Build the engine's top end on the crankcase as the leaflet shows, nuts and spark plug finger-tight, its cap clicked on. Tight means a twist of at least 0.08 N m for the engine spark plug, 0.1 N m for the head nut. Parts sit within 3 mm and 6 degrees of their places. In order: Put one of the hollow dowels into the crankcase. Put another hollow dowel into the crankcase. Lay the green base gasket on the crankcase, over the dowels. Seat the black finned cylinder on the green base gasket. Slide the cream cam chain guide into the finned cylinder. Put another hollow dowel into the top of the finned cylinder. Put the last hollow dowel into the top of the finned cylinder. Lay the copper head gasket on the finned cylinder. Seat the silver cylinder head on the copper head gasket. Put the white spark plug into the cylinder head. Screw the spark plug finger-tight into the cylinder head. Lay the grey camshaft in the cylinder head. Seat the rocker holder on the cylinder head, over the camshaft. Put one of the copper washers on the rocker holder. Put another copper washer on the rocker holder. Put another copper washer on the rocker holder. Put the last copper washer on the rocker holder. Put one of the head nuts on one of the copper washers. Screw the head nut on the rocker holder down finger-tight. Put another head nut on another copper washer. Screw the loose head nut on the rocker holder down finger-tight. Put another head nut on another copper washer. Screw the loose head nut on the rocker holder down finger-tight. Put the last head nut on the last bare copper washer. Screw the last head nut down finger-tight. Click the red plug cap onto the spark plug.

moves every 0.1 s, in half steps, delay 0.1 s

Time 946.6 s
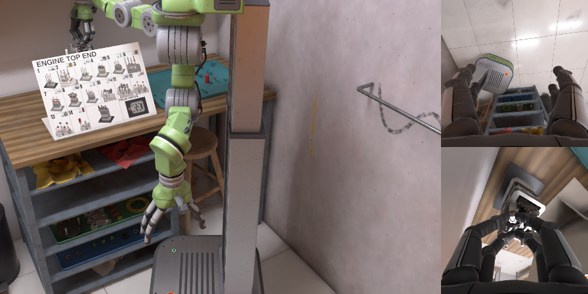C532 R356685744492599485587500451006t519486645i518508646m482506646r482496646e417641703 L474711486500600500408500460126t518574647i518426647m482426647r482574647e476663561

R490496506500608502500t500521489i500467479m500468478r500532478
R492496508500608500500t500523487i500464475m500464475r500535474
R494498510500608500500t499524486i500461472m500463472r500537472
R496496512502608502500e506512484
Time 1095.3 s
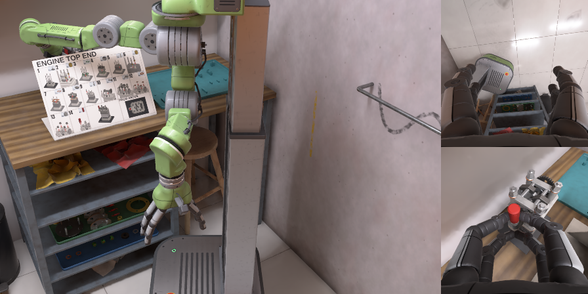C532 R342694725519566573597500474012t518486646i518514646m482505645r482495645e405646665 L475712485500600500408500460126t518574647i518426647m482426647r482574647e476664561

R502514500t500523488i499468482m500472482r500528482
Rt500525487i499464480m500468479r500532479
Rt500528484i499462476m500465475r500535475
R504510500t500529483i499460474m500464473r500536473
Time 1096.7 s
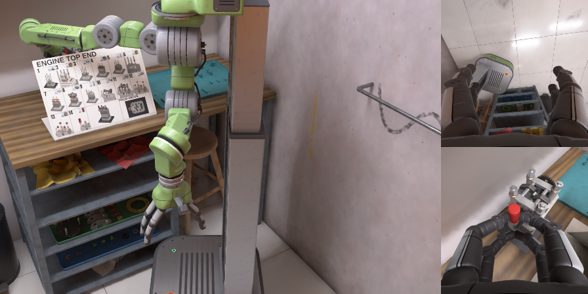C532 R342695725519566573597500475011t519487646i518513646m482505645r482495645e405646665 L474712486500600500408500460126t518574647i518426647m482426647r482574647e476664561

hold
hold
hold
hold
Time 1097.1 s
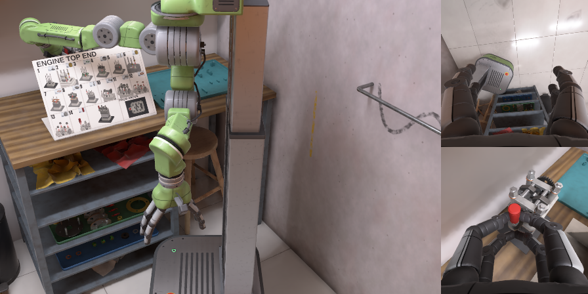C532 R342693725519566573597500474011t519487646i518514646m482505645r482495645e406646665 L474712486500600500408500460126t518574647i518426647m482426647r482574647e476664561

Rt499526486i500463477m500467477r500533477
Rt499522489i500468483m500472483r500528483
Rt499524487i500465480m500469479r500531479
Rt500519491i500472486m500476486r500524486
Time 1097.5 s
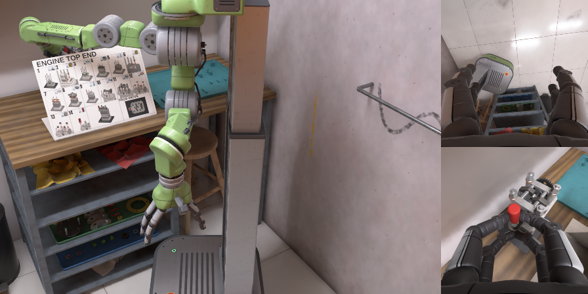C532 R342693725519566573597500474011t518487646i518514646m482505645r482495645e406646665 L474712485500600500408500460126t518574647i518426647m482426647r482574647e476664561

Rt500513494i500480491m500483491r500517491
hold
R502498498
R502492500
R502488500
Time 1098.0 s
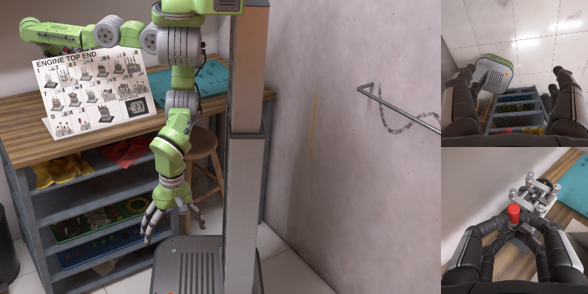C532 R342693725519566573597500474012t518486646i518514646m482505645r482495645e406646665 L474712485500600500408500460126t518574647i518426647m482426647r482574647e476664561

R502486500
R502486498
R502494498
R502506500
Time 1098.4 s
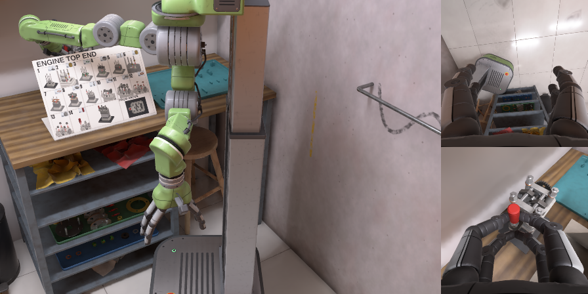C532 R342691725519566573597500474012t518486646i518514646m482505645r482495645e406645665 L474712485500600500408500460126t518574647i518426647m482426647r482574647e476664561

R502512500
R502510500
R504508500
R504506500
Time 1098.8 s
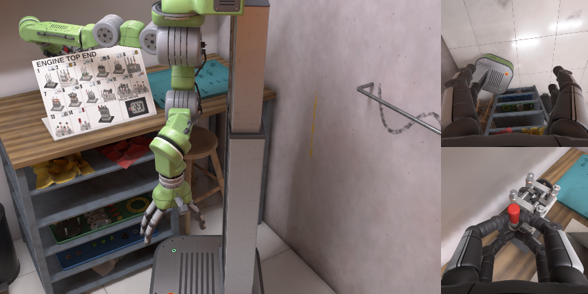C532 R342693725519566573597500474012t518486646i518514646m482505645r482495645e405645665 L474712485500600500408500460126t518574647i518426647m482426647r482574647e476664561

R504504500
R502504500
R502506498
R502506498
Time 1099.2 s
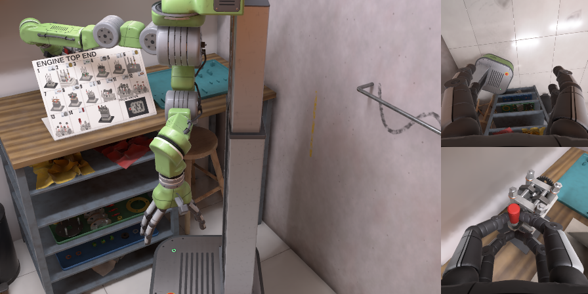C532 R342694725519566573597500474012t518486646i518514646m482505645r482495645e405646665 L474712485500600500408500460126t518574647i518426647m482426647r482574647e476664561

R502508500t500516494i499478490m500481490r500519490
R502510500t500519492i499474487m500477487r500523487
R502512500t500521490i499470484m500473484r500527484
R502516500t500524487i499466481m500470480r500530480
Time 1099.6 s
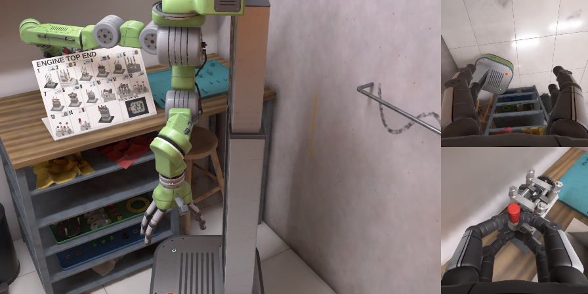C532 R342695725519566573597501474011t518486646i518514646m482505645r482495645e405646665 L475712485500600500408500460126t518574647i518426647m482426647r482574647e476664561

R504518500t500526486i499463478m500467477r500533477
R504518500t500529483i499460474m500464473r500536473
hold
hold
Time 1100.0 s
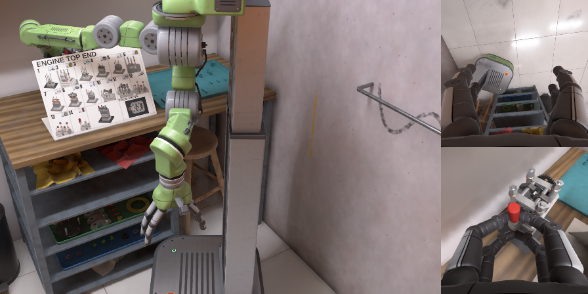C532 R342695725519565573597501474011t519487646i518513646m482505645r482495645e405646665 L475712485500600500408500460126t518574647i518426647m482426647r482574647e476664561

R504512500
R504508500
R504506500
R504502500
R504498500
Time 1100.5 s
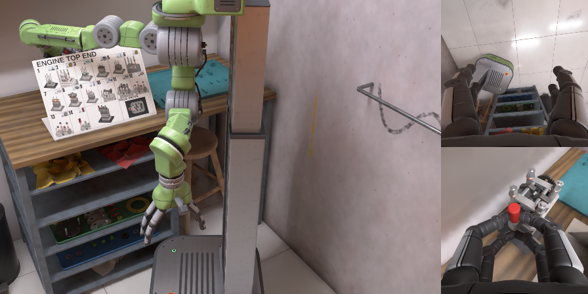C532 R342695725519565573597500474011t519487646i518514646m482505645r482495645e405646665 L474712485500600500408500460126t518574647i518426647m482426647r482574647e476664561

R504496500
R504492500
R504490500t500523488i500466481m500471481r500530481
Rt500517492i500474487m500478487r500522487
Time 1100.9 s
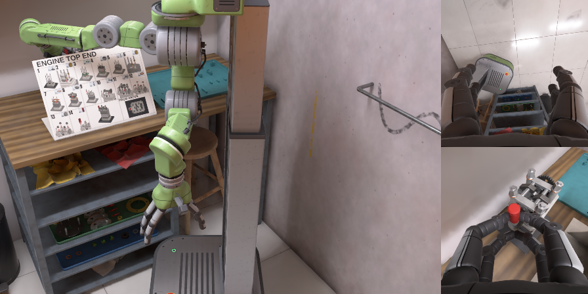C532 R342695725519566572597500475011t519487646i518513646m482505645r482495645e405646665 L474712486500600500408500460126t518574647i518426647m482426647r482574647e476664561

R504490498t500520490i500470484m500474484r500526484
Rt500523488i500466481m500470481r500530481
Rt500527486i500463478m500467477r500533477
Rt500529483i500460474m500464473r500536473
hold
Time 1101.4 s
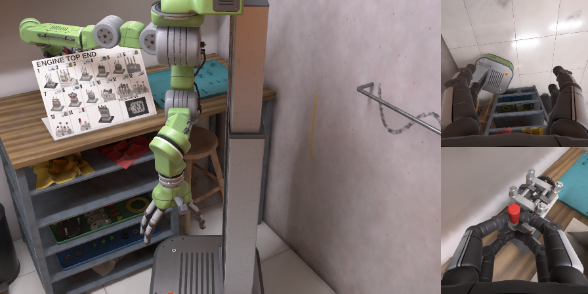C532 R342694725519566572597500474011t518487646i518513646m482505645r482495645e406646665 L474712486500600500408500460126t518574647i518426647m482426647r482574647e476664561

hold
R504496498t500523488i500466481m500471481r500530481
R502492500t500517492i500475488m500479488r500522488
R502486500t500516493i500476489r500521489
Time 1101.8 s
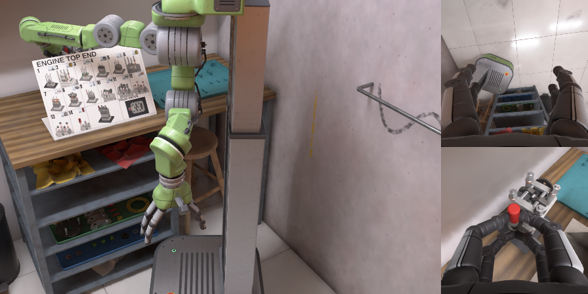C532 R342693725519566573597500474011t518487646i518513646m482505645r482495645e406645665 L475712485500600500408500460126t518574647i518426647m482426647r482574647e476664561

R502486498t500513494i500480491m500483491r500517491
R504494498
R502504498t500514494
R502510500
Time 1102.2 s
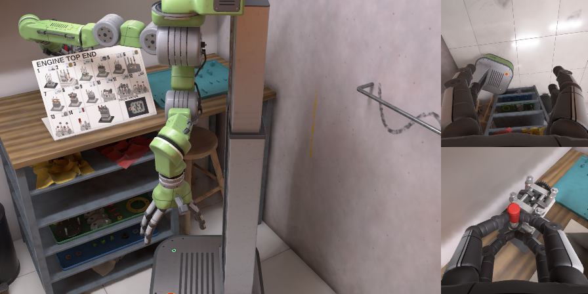C532 R342691725519566573597500474012t518486646i518514646m482505645r482495646e406645665 L475712485500600500408500460126t518574647i518426647m482426647r482574647e476664561

R502510500
R504510500
R504508500
R502506500
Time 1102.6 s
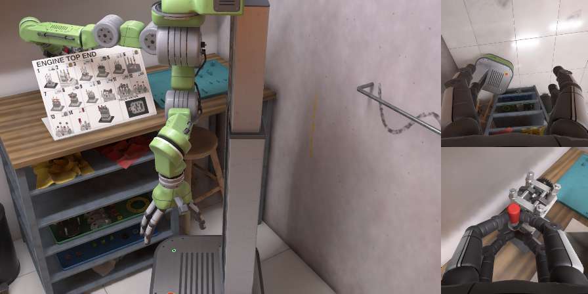C532 R342693725519566573597500474012t518486646i518514646m482505645r482495646e405645665 L474712485500600500408500460126t518574647i518426647m482426647r482574647e476664561

R502504500
R502504500
R502506498
R502508498
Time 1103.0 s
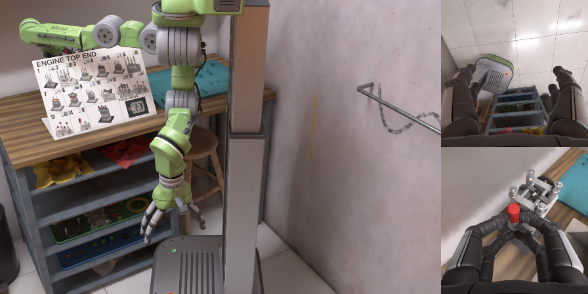C532 R342694725519566573597500474012t518486646i518514646m482505645r482495646e405646665 L475712485500600500408500460126t518574647i518426647m482426647r482574647e476664561

R502510500t500517492i500475488m500479488r500521488
R502512500t500520491i500471485m500475485r500525485
R504514500t500523489i500468482m500472482r500529482
R504516500t500525486i500464478m500469478r500532478
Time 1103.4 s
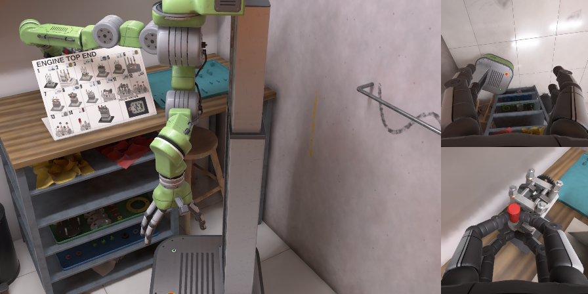C532 R342695725519565573597501474011t519486646i518513646m482505645r482495645e405646665 L475712485500600500408500460126t518574647i518426647m482426647r482574647e476664561

R502516500t500528485i500462476m500465475r500535475
R504516500t499529483i500460474m500464473r500536473
R504516500
hold
hold
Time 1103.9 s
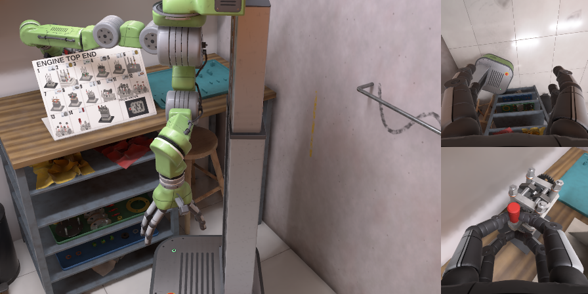C532 R342695725519565573597501474011t519487646i518513646m482505645r482495645e405646665 L475712485500600500408500460126t518574647i518426647m482426647r482574647e476664561

R504512500
R504508500
R504504500
R504502500
R504500498
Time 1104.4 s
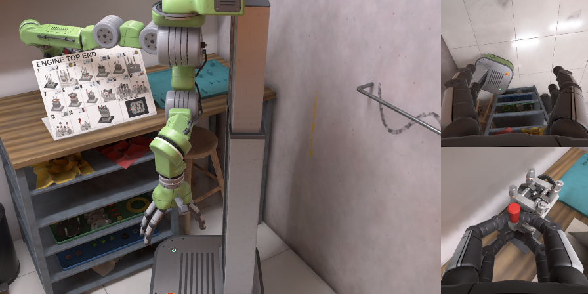C532 R342695725519566573597501474011t518487646i518513646m482505645r482495645e405646665 L474712485500600500408500460126t518574647i518426647m482426647r482574647e476664561

R504498498
R504496498
R502494498
hold
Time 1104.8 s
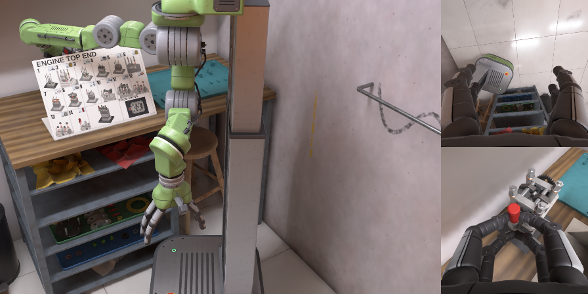C532 R342695725519566573597500474011t518487646i518513646m482505645r482495645e405646665 L474712486500600500408500460126t518574647i518426647m482426647r482574647e476664561

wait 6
Rt500515494i500478490m500480489r500520489
Rt501500500i500499500m500499500r500501500
Rt500499500i500501500m500501500r500499500
Rt500499500i500501500m500501500r500499500
Rt500499499i500501499m500501499r500499499
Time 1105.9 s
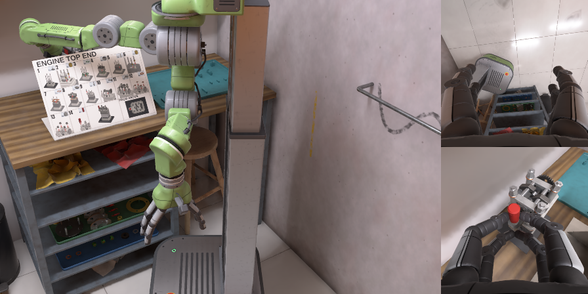C532 R342694725519566573597500474015t518485646i518516647m482507646r482493646e405646665 L474712485500600500408500460126t518574647i518426647m482426647r482574647e476664561

R504498500t500498499i500502499m500502499r500498499
Rt500491499i500508499m500513500r500487500
Rt500490500i500509500m500515501r500485501
Rt500493501i500506500m500514501r500486501
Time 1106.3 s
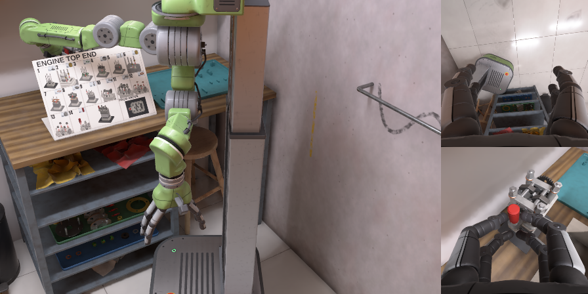C532 R342694725519566573597500474025t518479646i518520646m482513645r482487645e405646665 L474712485500600500408500460126t518574647i518426647m482426647r482574647e476664561

Rt500498501i500502501
Rt500501500
Rt500502500
Rt500501500
hold
R502498496
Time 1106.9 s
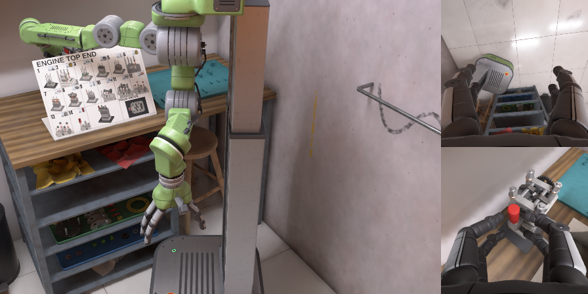C532 R342694725519566573597500474032t518476646i518524647m482524646r482476646e405646665 L474712485500600500408500460126t518574647i518426647m482426647r482574647e476664561

R500494488
R498488480
R495482472
R493468466
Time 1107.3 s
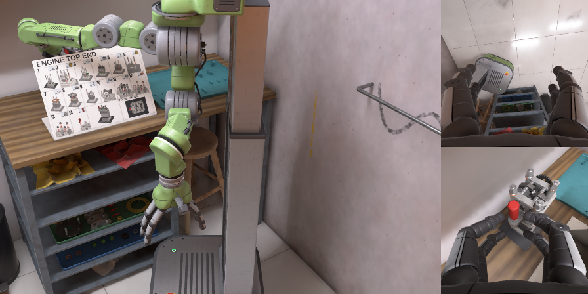C532 R341693722519566573597500474032t518476646i518524647m482524646r482476646e405645664 L474712486500600500408500460126t518574647i518426647m482426647r482574647e476664561

R491450462
R493432460
R493422460
R493420464
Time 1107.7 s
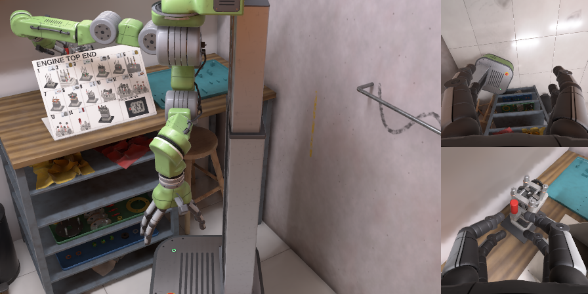C532 R339682714519566573597500475032t518476646i518524647m482524646r482476646e404641660 L474712485500600500408500460126t518574647i518426647m482426647r482574647e476664561

R495430472
R498446478
R498460484
R500476490
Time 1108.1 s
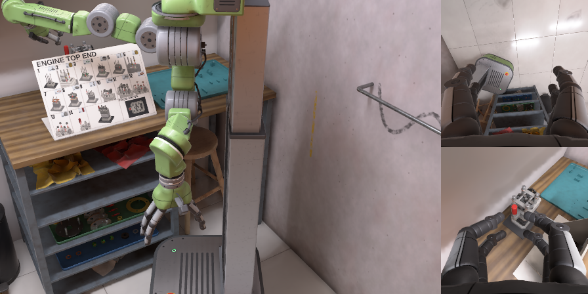C532 R337669708519566573597501475032t518476646i518524647m482524646r482476646e403633657 L475712485500600500408500460126t518574647i518426647m482426647r482574647e476664561

R502490496
hold
hold
hold
